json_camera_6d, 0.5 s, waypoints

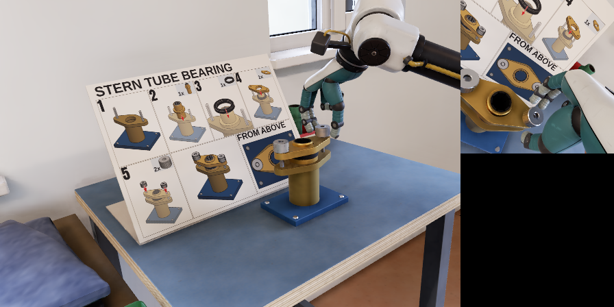R 177 -49 777, 9 94 34, -52 -25 82, 41, tips 14 19 125, 24 74 126, 6 75 125, -10 40 66, -21 39 59. Base. Camera 383, -9 -93 -34
{"arm": {"position": [0.177, -0.049, 0.777], "rotation": [-0.848, 0.250, -0.467, -0.522, -0.249, 0.816], "gripper": 0.041, "thumb": [0.014, 0.019, 0.125], "index": [0.024, 0.074, 0.126], "middle": [0.006, 0.075, 0.125], "ring": [-0.010, 0.040, 0.066], "little": [-0.021, 0.039, 0.059]}, "base": [0.000, 0.000, 0.000]}

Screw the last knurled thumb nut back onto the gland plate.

{"arm": {"position": [0.176, -0.050, 0.776], "rotation": [-0.413, 0.340, -0.845, -0.906, -0.065, 0.417], "gripper": 0.041, "thumb": [0.014, 0.019, 0.125], "index": [0.024, 0.074, 0.126], "middle": [0.006, 0.075, 0.124], "ring": [-0.010, 0.040, 0.066], "little": [-0.021, 0.039, 0.059]}, "base": [0.000, 0.000, 0.000]}
